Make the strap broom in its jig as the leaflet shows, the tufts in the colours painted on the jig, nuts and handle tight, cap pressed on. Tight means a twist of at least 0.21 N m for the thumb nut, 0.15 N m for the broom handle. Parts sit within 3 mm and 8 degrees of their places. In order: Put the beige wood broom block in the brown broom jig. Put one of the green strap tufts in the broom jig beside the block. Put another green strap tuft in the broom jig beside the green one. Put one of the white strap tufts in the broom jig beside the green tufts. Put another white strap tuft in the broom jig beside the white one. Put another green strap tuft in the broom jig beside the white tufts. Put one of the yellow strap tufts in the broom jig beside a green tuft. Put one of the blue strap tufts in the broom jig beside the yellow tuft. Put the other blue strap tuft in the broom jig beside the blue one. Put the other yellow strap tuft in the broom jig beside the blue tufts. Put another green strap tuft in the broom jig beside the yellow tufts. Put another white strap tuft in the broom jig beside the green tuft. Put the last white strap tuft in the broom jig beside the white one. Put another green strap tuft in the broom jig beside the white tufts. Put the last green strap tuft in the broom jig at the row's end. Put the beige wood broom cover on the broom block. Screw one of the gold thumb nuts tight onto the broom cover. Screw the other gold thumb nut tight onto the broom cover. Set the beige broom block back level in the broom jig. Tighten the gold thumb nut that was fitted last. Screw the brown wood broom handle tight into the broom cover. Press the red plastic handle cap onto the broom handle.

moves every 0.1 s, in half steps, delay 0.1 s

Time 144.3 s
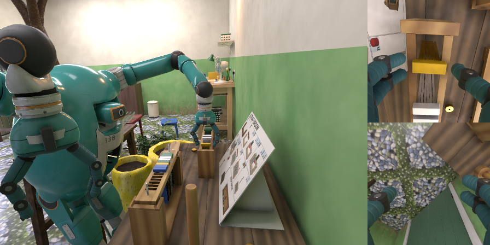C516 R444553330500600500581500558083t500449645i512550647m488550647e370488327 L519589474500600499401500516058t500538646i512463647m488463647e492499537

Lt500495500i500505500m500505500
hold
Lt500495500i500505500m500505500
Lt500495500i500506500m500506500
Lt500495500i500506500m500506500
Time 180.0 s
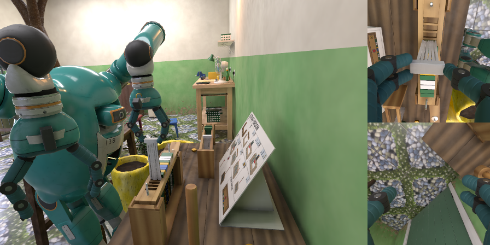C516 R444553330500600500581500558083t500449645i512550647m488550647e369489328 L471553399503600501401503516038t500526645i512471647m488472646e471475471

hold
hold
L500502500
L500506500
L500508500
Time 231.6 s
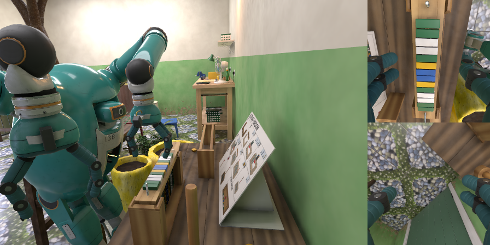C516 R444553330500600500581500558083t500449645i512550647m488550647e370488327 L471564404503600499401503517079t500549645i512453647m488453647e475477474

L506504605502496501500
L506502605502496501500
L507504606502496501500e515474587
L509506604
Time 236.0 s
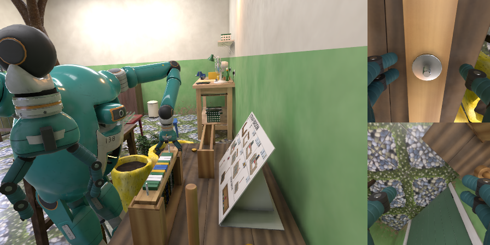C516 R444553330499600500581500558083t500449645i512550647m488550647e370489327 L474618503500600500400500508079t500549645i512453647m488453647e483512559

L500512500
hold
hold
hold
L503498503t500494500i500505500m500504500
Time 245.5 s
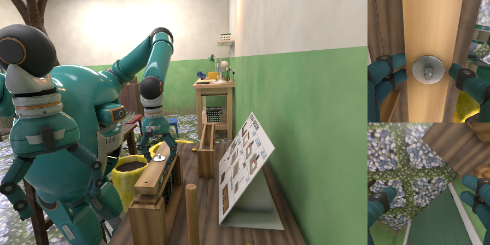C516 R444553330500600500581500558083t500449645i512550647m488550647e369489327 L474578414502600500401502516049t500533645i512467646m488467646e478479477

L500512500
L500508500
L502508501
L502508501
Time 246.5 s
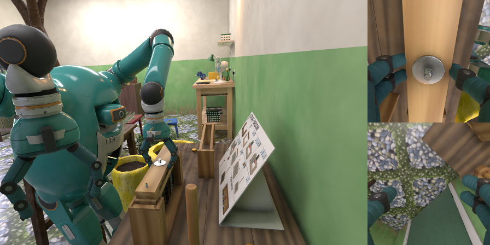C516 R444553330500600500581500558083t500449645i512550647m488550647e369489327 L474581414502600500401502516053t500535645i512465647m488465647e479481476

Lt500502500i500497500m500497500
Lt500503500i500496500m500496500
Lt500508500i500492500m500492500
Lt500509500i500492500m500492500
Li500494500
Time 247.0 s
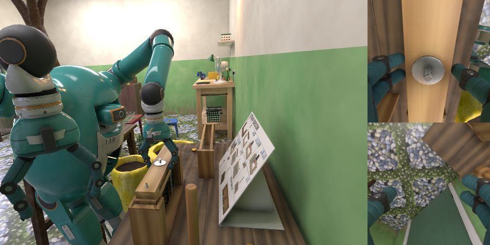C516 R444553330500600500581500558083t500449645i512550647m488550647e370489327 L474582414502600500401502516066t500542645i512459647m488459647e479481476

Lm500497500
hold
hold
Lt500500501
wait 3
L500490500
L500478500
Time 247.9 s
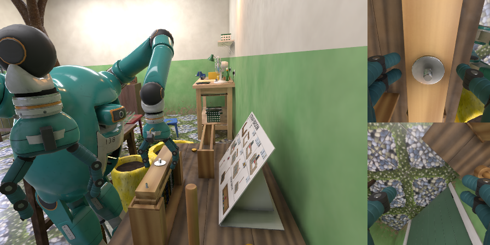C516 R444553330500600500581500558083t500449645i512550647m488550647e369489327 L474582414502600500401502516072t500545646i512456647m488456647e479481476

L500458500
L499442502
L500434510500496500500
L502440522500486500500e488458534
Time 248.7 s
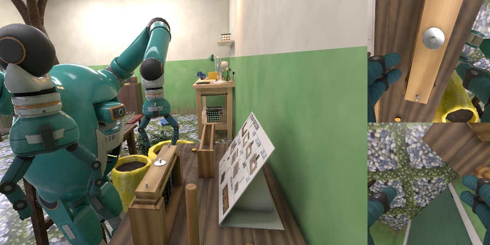C516 R444553330499600500581500558083t500449645i512550647m488550647e370488327 L476564422502600500401502488072t500545646i512456647m488456647e476469487

L520498575499420502500
L520500575500420503500e482468545
L518498573502420501500e490478554
L518498576502420501500e508496570
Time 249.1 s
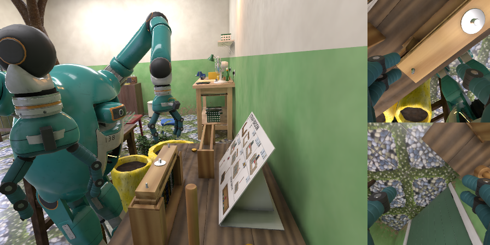C516 R444553330499600500581500558083t500449645i512550647m488550647e370489327 L481564440500600500430500429072t500545646i512456647m488456647e473460501

L521494576500420500500e513502582
L523498577500420500500e512508581
L520502575500420500500e509514579
L516504572502420501500e507516577
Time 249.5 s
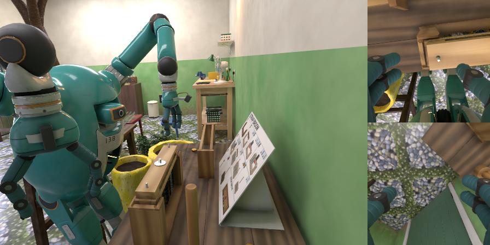C516 R444553330500600500581500558083t500449645i512550647m488550647e370489327 L486563456500600499482499402072t500545646i512456647m488456647e476462518

L519502572500418500500e502518581
L522504574500420500500e499524581
L520508575502420501500e500536582
L520500570500420500500e490528579
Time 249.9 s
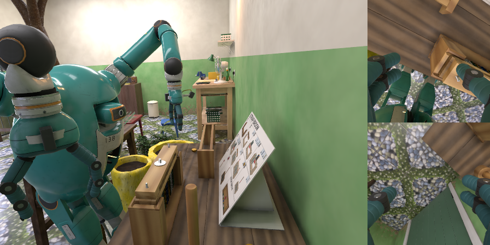C516 R444553330499600500581500558083t500449645i512550647m488550647e370489327 L489564470500600499534499406072t500545646i512456647m488456647e476465532

L519502572502420501500e485528576
L519500572502420501500e481530575
L518508573502418501500
L520500570501420498500e472530567
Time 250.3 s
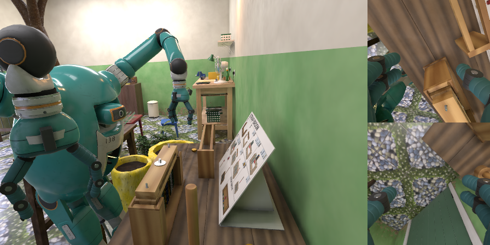C516 R444553330499600500581500558083t500449645i512550647m488550647e370489327 L494565486499600500581500441072t500545646i512456647m488456647e474472549

L518504571503420500500
L515504571500420500500e471540564
L516504569500420497500
L514514572500420500500e467530551
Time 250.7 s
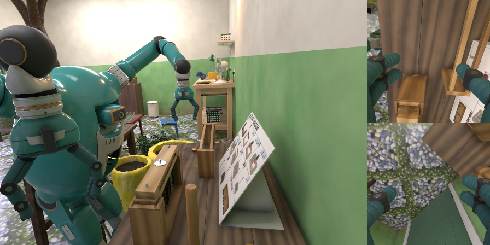C516 R444553330500600500581500558083t500449645i512550647m488550647e369489327 L498565501500600500600500497072t500545646i512456647m488456647e467479564

L512522571500420503500e470542547
L518510571500420500500
L515510571502420501500
L515506568501420498500
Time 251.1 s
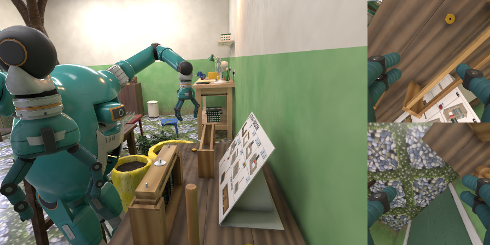C516 R444553330499600500581501558083t500449645i512550647m488550647e370489327 L501569516500600499584501554072t500545646i512456647m488456647e460487574

L514516560500420500500
L511526550500424500500
L512548543502442501500
L512570536502462501500
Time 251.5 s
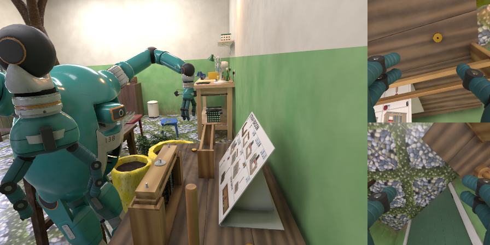C516 R444553330500600500581500558083t500449645i512550647m488550647e370488327 L504573530500600499535501594072t500545646i512456647m488456647e454491580

L512584520501476498500e521526496
L509590505501484498500
L506586499500490500500
L507572498498494499500
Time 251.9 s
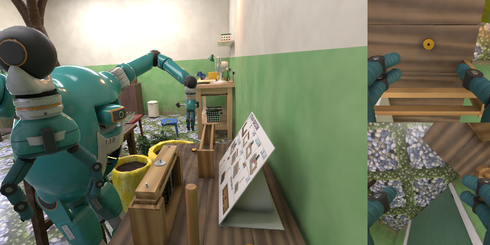C516 R444553330499600500581500558083t500449645i512550647m488550647e369489328 L506591534499600500518500598072t500545646i512456647m488456647e460496578

L502572501500496500500
L500566500
L501562498e525530492
Re498496499 L501558498
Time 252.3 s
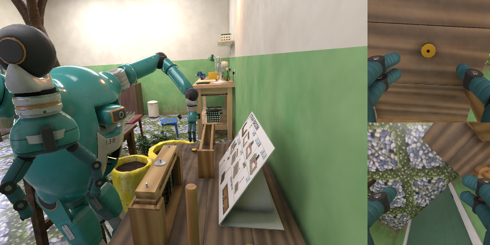C516 R444553330500600500581500558083t500449645i512550647m488550647e369489327 L507604534499600500516500599072t500545646i512456647m488456647e466499575

L500544500e515526494
L503524500
L492526504
hold
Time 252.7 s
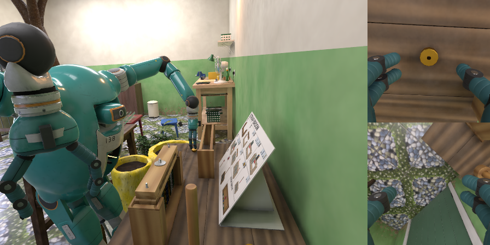C516 R444553330500600500581500558083t500449645i512550647m488550647e370488327 L507614534499600500516500599072t500545646i512456647m488456647e470504573

hold
hold
L500502500498506499500t500496500i500504500m500504500
L500504500500512500500t500489500i500512500m500512500
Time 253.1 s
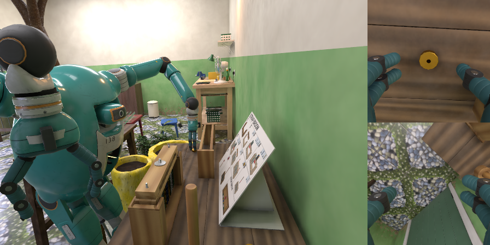C516 R444553330500600500581500558083t500449645i512550647m488550647e370489327 L507615534500600500516500599072t500545646i512456647m488456647e470505573

L500508500500520500500t500493500i500507500m500507500
L501510498500528500500t500492499i500506500m500506500
L501512498500528500500t500497500i500503500m500503500
L500514497500522500500t500492498i500507499m500507499
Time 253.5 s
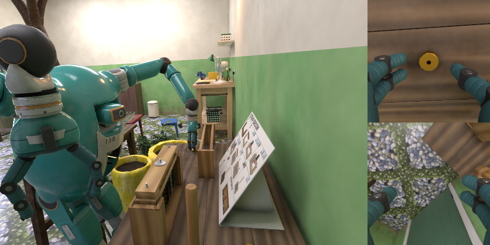C516 R444553330500600500581500558083t500449645i512550647m488550647e370489327 L507617534500600500532500595054t500536646i512464647m488464647e471506573

L498516499500514500500t500481495i500516497m500516497
L498518499t500496499i500503499m500503499
L500516500t500505502i500497501m500497501
L500514500t500510503
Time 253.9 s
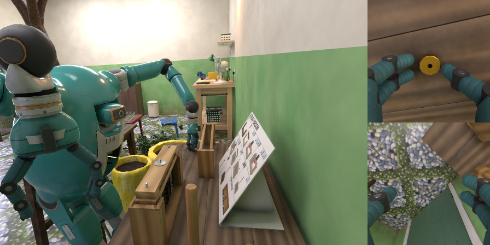C516 R444553330500600500581500558083t500449645i512550647m488550647e370489327 L507620533500600500540500591033t500524643i512474645m488474645e472508572

Li500496501m500496501
hold
hold
L500500500t500496500i500504500m500505500
L500502500t500495500i500505500
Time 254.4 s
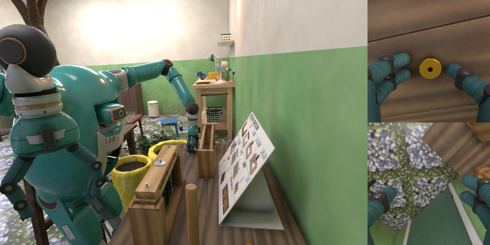C516 R444553330500600500581500558083t500449645i512550647m488550647e370489327 L507621533500600500540500592047t500533646i512468647m488468647e473508571

Lt500495500i500505500m500505500
L500502500t500495500i500505500m500505500
Lt500495500i500505500m500505500
Lt500495500i500505500m500505500
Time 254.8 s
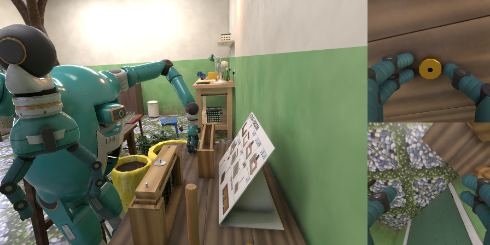C516 R444553330500600500581500558083t500449645i512550647m488550647e370489327 L507622533500600500540500592035t500527646i512474647m488474647e473509571

Lt500495500i500505500m500505500
Lt500495500i500505500m500505500
L500500500t500495500i500505500m500505500
Lt500495500i500505500m500505500
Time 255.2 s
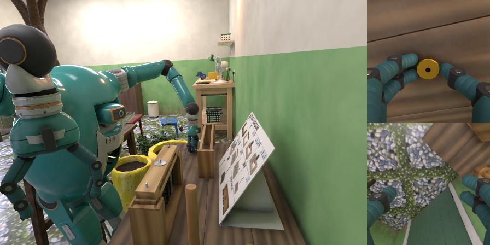C516 R444553330500600500581500558083t500449645i512550647m488550647e370489327 L507622533500600500540500592025t500522646i512479647m488479647e473509571

Lt500498500i500501500m500501500
Lt500492497i500506498m500506498
Lt500485494i500511496m500511496
Lt500480491i500515494m500515494
hold
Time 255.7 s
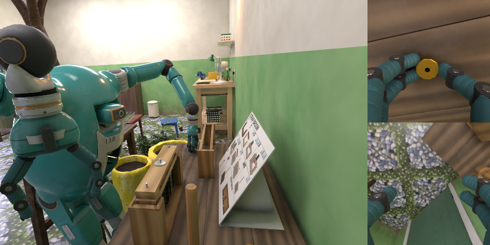C516 R444553330500600500581500558083t500449645i512550647m488550647e370489327 L507622533500600500540500592021t500519645i512481647m488482647e473509571

Lt500481492i500516494m500516494
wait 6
L500492500
L500482500
L500470500
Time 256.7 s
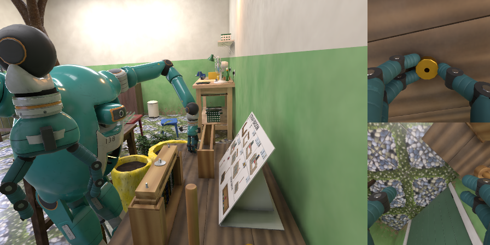C516 R444553330500600500581500558083t500449645i512550647m488550647e370489327 L507621533500600500540500592020t500518645i512481646m488482646e472508572

L499462502
L496448502e477472512
L497434500
L494422501
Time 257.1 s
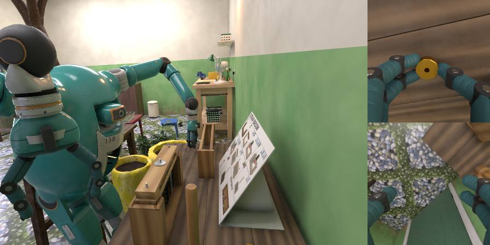C516 R444553330500600500581500558083t500449645i512550647m488550647e369488327 L507611534500600500540500592020t500518645i512481646m488482646e467502575

L493418502
L496412502
L496410502
L494410501
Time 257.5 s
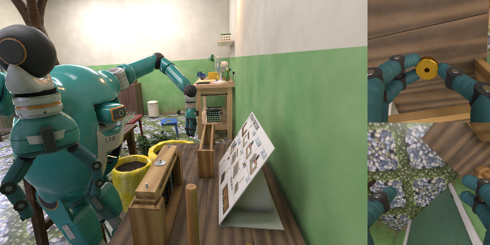C516 R444553330500600500581500558083t500449645i512550647m488550647e370488327 L506593534500600500540500592020t500518645i512481646m488482646e458497580

L496412499
L492414491
L488416480
L484428456500504500500
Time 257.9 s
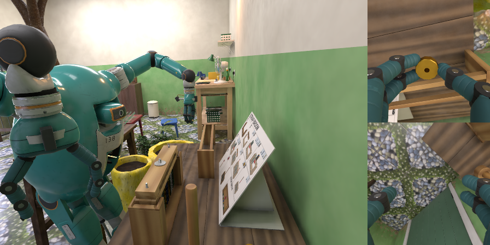C516 R444553330500600500581500558083t500449645i512550647m488550647e370488327 L504574533500600500540500592020t500518645i512481646m488482646e451494583

L481446431500508500500
L479470414502512501500e542474467
L475486406502512501500
L474494402500512500500
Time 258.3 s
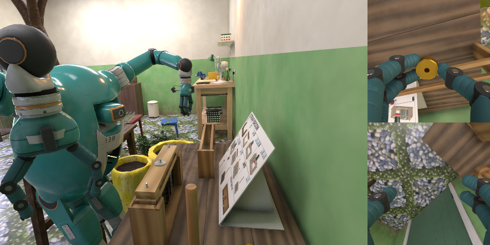C516 R444553330500600500581500558083t500449645i512550647m488550647e370488327 L500564520500600500545500589020t500518645i512481646m488482646e456491579

L474498402499512502500
L474500402499512502500e559474437
L475500403497512500500
L475500403498512499500
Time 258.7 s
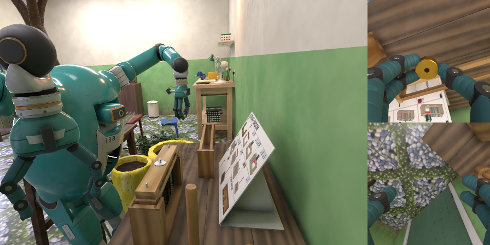C516 R444553330499600500581500558083t500449645i512550647m488550647e370489327 L494564497500600500554500584020t500518645i512481646m488482646e472484563

L475498403500512500500
L474498402499512502500e549480411
L475498400497512500500
L473498399498512499500
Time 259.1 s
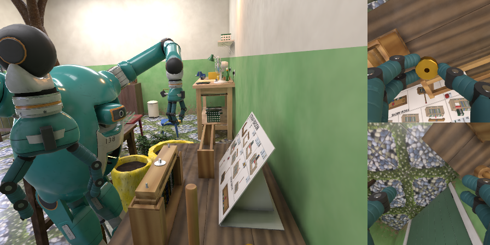C516 R444553330500600500581500558083t500449645i512550647m488550647e370489327 L488563476500600500561500579020t500518645i512481646m488482646e482480544

L473500399500512500500
L475500406500512500500
L478504418499512502500e515496417
L486518447
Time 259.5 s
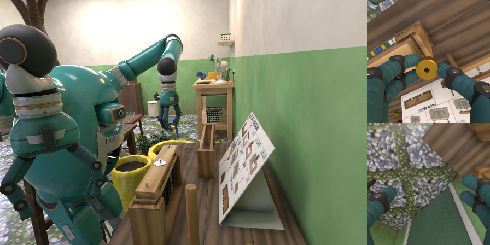C516 R444553330499600500581500558083t500449645i512550647m488550647e370488327 L482564455500600501568499573020t500518645i512481646m488482646e487479523

L493532474
L496538492
L500528497498502499500
L500520500
